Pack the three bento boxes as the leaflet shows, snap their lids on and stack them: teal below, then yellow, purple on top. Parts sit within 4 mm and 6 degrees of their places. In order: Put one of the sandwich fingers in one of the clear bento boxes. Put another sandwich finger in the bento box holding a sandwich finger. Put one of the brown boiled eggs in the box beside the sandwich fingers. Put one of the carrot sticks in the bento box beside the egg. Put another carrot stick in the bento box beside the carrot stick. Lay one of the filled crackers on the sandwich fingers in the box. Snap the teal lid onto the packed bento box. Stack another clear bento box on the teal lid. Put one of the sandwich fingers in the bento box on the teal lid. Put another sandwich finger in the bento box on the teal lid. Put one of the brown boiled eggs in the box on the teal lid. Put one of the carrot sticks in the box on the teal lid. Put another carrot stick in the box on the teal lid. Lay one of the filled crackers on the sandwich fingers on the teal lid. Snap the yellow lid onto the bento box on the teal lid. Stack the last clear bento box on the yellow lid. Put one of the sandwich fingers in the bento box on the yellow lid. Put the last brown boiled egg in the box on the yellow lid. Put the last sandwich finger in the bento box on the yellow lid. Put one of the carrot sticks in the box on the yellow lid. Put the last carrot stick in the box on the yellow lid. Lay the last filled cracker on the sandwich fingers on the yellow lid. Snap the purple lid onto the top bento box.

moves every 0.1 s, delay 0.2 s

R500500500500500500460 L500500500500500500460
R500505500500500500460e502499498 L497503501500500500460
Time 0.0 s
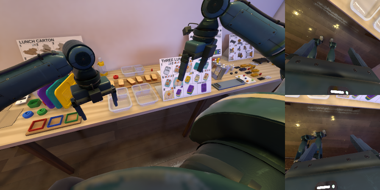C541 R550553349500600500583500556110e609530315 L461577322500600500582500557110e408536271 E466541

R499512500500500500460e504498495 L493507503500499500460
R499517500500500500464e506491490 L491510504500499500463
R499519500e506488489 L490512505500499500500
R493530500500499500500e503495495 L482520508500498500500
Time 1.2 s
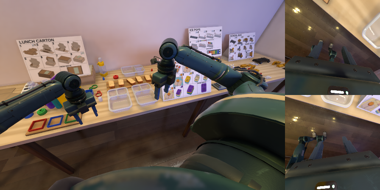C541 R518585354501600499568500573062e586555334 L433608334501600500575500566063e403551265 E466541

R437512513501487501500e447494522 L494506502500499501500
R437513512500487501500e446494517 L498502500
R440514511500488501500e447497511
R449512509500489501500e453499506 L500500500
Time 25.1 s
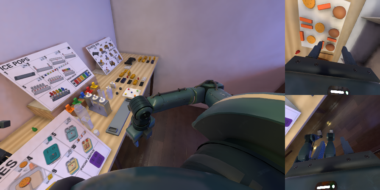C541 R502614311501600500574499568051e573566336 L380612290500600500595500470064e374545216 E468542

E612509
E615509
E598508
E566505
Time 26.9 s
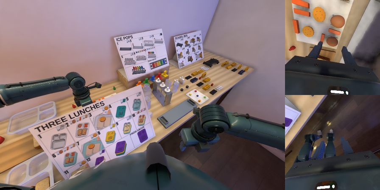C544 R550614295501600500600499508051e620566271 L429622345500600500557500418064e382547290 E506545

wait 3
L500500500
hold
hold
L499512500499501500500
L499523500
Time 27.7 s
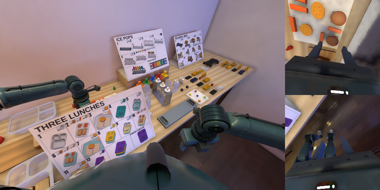C544 R549614295501600500600499508051e620566271 L428623345500600500557500418064e382547289 E506545

L499525500500501500500
L499521500
L500513500
L500505500500500500483
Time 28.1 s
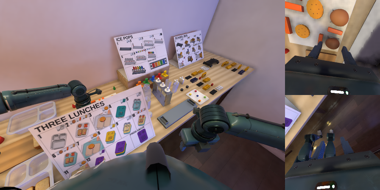C544 R549614295501600500600499508051e620565271 L428632345500600499556499417064e384550290 E506545

hold
L500500500
hold
L500498501
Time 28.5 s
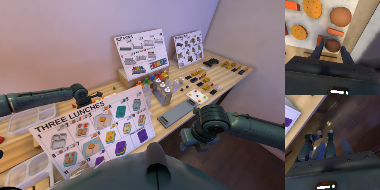C544 R549614295501600500600499508051e620566271 L428635345500600499556499417051e384551291 E506545

L500487501500500500495
L500472500
L499455500e492482494
L499444500500499500500e492478494
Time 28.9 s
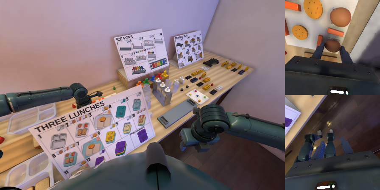C544 R549614295501600500600499508051e620565271 L428631345500600499556499417051e383549290 E506545

L498439496500495500500e492479492
L494441490499487500500
L485456478499473500500
L477473469499460500500
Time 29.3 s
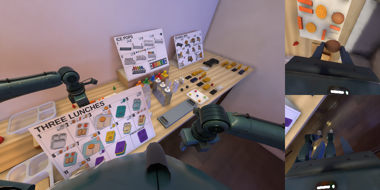C544 R549613295501600500600500508051e620565271 L427606344500600500561500420051e378540285 E506545

L473487465500454500500
L473496465500453500500
L473501464499453500500
L472502464499453500500
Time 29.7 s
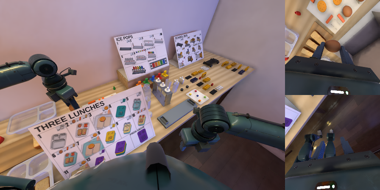C544 R549613295501600500600500508051e620565271 L417595330500600500595500469051e371537268 E506545

L472502465500453500500
L473503465500454500500
L474503465499454500500e499495454
L473502465499453500500e502497452
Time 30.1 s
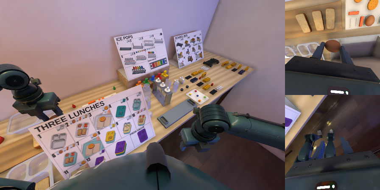C544 R550613295501600500600500508051e620565271 L405596314500600500592499540051e367534247 E506545

L474503465500453500500
L474504464500453500500
L473503462499453500500
L473503461499453500500e516496453
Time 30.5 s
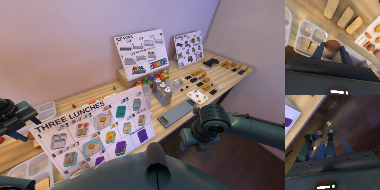C544 R550614295501600500600500508051e620566271 L393598299500600500543499590051e370532226 E506545

L474509462500454501500e518497458
L475517465500456501500e518499464
L479533472500463500500
L485545481500473500500
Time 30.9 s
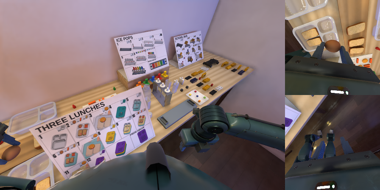C544 R549614295500600500600500508051e620566271 L382602282500600500473500596051e378531207 E506545

L492542490500486500500
L497530497e495505509
L500516500500500501500e497506505
L500506501
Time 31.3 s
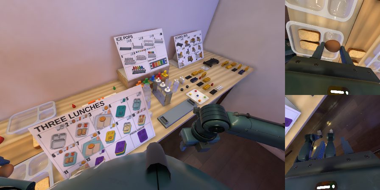C544 R550613295501600500600499508051e620565271 L376618274500600500443500582051e378531207 E506545

hold
hold
hold
hold
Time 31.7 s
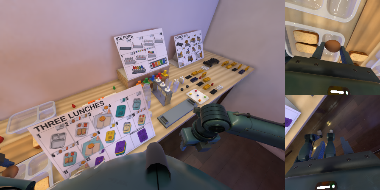C544 R550613295501600500600499508051e620565271 L376620275500600500443500582051e377532208 E506545

hold
L501511498500499500500
L502521497
L501520498500499500500
L500513499
L500508500
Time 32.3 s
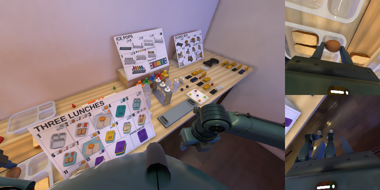C544 R549613295501600500600499508051e620565271 L377626274500600500442500581051e376532210 E506545

L500504500
hold
L500500500
hold
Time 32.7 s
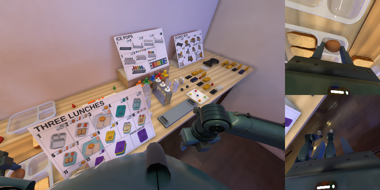C544 R549613295501600500600499508051e620565271 L376629274500600500442500581051e375533211 E506545

hold
L500500500500500500515
L500500500500500500503
L500500500500500500494
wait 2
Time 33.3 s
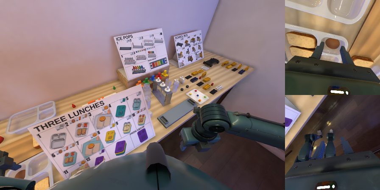C544 R549613295501600500600499508051e620565272 L376629274500600500442500581045e375533211 E506545

hold
L500492502
L501477504e504498492
L509470515500501499504e501500499
L521473536500502500500e489503524
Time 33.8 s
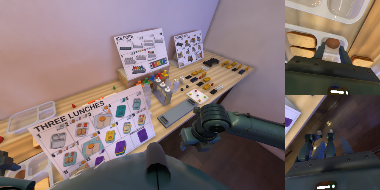C544 R550613295501600500600499508051e620565271 L376627274500600500442500581045e376533209 E506545

L529483551499502500481e481508545
L532493558500502500500e481509560
L533500559500502500500e484507569
L534502560500502500500
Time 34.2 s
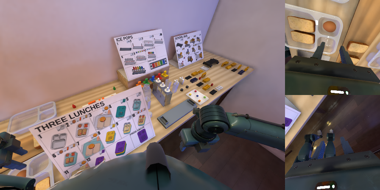C544 R549614295501600500600499508051e620566271 L386617291500600500444500583043e370536226 E506545

L533501559500502500500
L533500558501503500500
L533499556501503500500
L533498557e518500564
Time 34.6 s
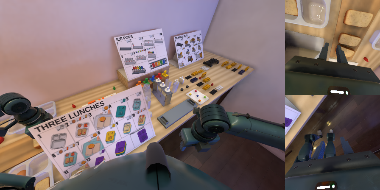C544 R550613295501600500600499508051e620565271 L401617317500600500446500584027e369537259 E506545

L533501558501502500500e525498563
L532507557501503500500
L525514544
L515521526
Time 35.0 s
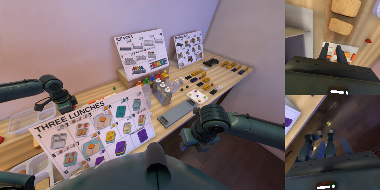C544 R549614295501600500600499508051e620566271 L415618343500600500449500586027e379538286 E506545

L506519512
L502511504
hold
L500501500500501500500
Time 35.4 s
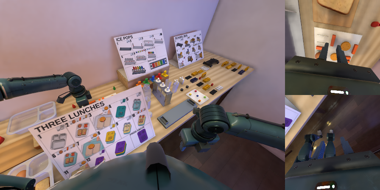C544 R549614295501600500600499508051e620566271 L421625353500600500450500587027e385541295 E506545

hold
hold
hold
hold
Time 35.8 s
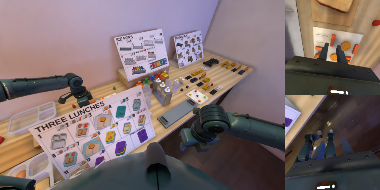C544 R549614295501600500600499508051e620566271 L421626353500600500451500587027e385541295 E506545

L499500500
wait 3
L500512500500499500500
L499523500501498500500
L499525500
L500521500
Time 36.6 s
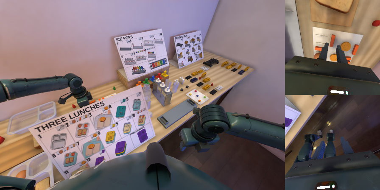C544 R549614295501600500600499508051e620566271 L421630354500600500450500587027e386544295 E506545

L500513500
L500506500500500500484e503499504
Le502498503
hold
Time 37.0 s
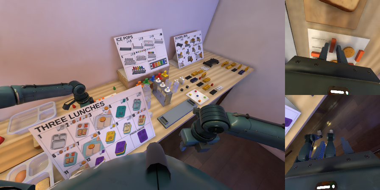C544 R549614295501600500600499508051e620566271 L421637353500600501449499586027e388546297 E506545

hold
L500498500
L500487500500500500496
L500472499
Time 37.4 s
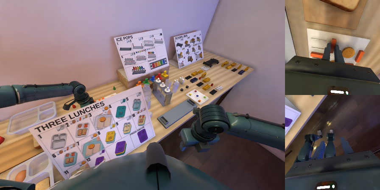C544 R549614295501600500600499508051e620566271 L421637354500600501449499586014e388546297 E506545

L497457494500503500500
L494449486499508500500
L488450474499515500500
L483456464499522501500
